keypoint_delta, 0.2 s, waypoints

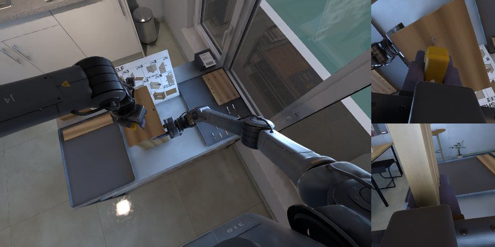R -160 769 205, -92 0 -40, -40 1 92, 20. L -177 554 197, 0 100 0, -97 0 26, 26. Base. Camera 964, 0 94 33, 100 0 0

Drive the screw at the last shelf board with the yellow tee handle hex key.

R499499500493501518508501481 L500499501524500485476500515 B500500500
